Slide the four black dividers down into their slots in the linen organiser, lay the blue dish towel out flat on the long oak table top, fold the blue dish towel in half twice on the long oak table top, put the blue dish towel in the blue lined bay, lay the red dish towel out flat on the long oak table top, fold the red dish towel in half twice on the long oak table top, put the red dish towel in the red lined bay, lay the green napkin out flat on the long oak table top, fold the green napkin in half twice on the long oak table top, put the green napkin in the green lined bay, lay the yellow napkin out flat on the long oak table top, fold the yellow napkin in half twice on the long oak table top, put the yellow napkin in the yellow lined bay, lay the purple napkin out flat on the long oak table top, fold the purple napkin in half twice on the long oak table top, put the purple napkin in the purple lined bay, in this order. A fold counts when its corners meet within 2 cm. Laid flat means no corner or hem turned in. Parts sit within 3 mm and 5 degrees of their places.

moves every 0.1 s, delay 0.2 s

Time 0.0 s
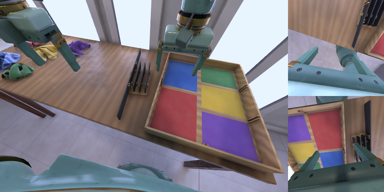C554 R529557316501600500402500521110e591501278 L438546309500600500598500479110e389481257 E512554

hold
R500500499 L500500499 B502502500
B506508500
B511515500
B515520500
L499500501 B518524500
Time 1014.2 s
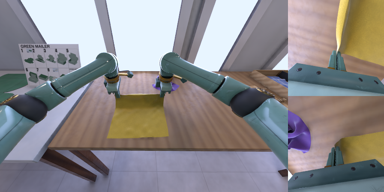C542 R528595354499598517503517402002e582551298 L465594353499599517503517402002e414555295 E500542

R501492476507500500500 L500491475507500501500
R500494475507500501500 L500494474506500501500
R499496476506500501500 L500497475506500500500
R500500477505500500500 L500501476506500500500
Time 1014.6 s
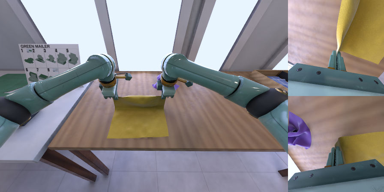C542 R528590345499596529503529404002e591550295 L465589344499596529503529404002e405553291 E500542

R500503478505500500500 L501504478505500500500
R500506478505500500500 L501506478505500500500
R500508478505500500500 L500508478505500500500
R500509478505500500500 L499508479505500500500
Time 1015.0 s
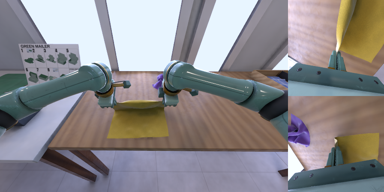C542 R528590335498593537502537407002e597550293 L465589333499593537503537407002e399554288 E500542

R499510479504500500500 L500508479504500500500e494509494
R500510481503500500500 L500510481503500501500
R500510483502500500500 L500511483502500501500
R500510485502500500500 L500511485
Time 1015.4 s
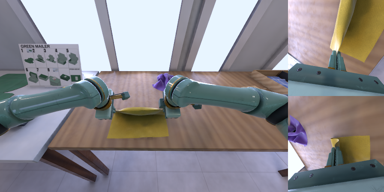C542 R528594325498590544502544410002e600552291 L465593324499590544503544410002e396556285 E500542

R500511486 L500511485501500500500
R500511487 L500511486
R500510488 L501511488
R500508490501500500500 L501508491
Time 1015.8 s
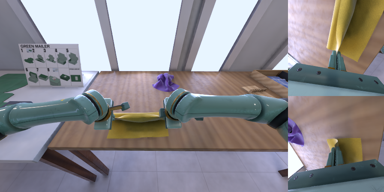C542 R528598319498588547502547412002e601554290 L465598317498589546503546411002e395559283 E500542

R500505494 L500505494501500500500
R500502497 L500503497
hold
hold
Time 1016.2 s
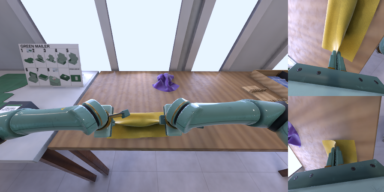C542 R528602315498588547502547412002e601557289 L465602313498588547503547412002e394562282 E500542

hold
hold
R499501499 L500500499
R499503498e499506499 L499502498
R500505497 L499505495
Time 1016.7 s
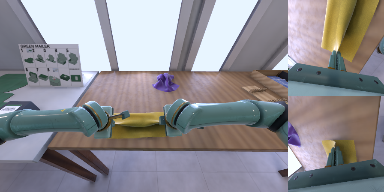C542 R528602315498588547502547412002e601557289 L465602313498588547503547412002e394562282 E500542

R500506496500499500500 L499507493
R499507495 L499507493
R499507495 L499507494
R499507495 L498508494
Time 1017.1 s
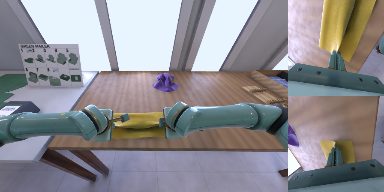C542 R527605313498588547503547412002e601559289 L465605311498588547503547412002e394563281 E500542

R499507496 L498507494500499500500
R500505497 L499505496
R500503498 L499503498
R500502499
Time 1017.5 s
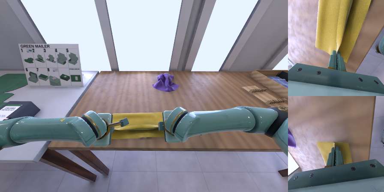C542 R527608312498588547503547412002e600561288 L464608309498588547503547412002e393566279 E500542

L500500499
R500500499
hold
hold
hold
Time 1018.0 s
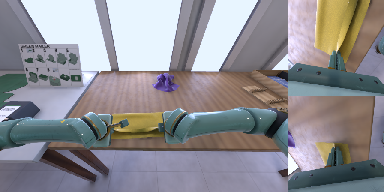C542 R527609311498588547503547412002e600562288 L464609309498588547503547412002e393566279 E500542

R500499500499500500532 L500499499499500500532
R500499500498500500500 L500499500498500500500
R500499499496500499500 L500498500496500500500
R500498499494500499500 L500499500494500500500
R500498500493500500500 L500499500493500500500
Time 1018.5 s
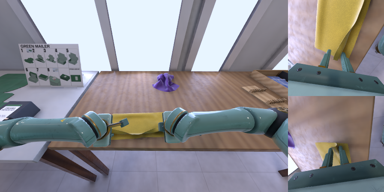C542 R527609311498589546503546411034e600562288 L464608309498589546503546411034e393566279 E500542

R500498500494500500500 L500498499493500499500
R500498500495500500500 L500498499495500499500
L500499500497500500500
R500500499499500500500
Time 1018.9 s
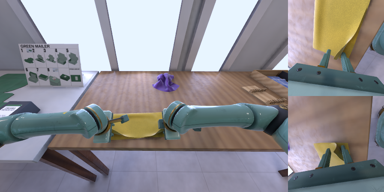C542 R527608311498593537503537407034e600560289 L464608309498593537504537407034e393564280 E500542

hold
hold
hold
hold
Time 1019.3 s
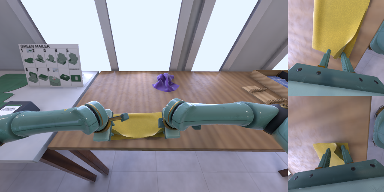C542 R527608311499594535503535406034e600559289 L464608309498594534504534406034e393563280 E500542

R500499500498500500518 L500499499498500500518
R500499500495500500500 L500499499496500500500
R500499499492500500500 L500499499492500499500
R501499499489500500500 L500500499488500499500
R501499499487500499500 L500500499486500500500
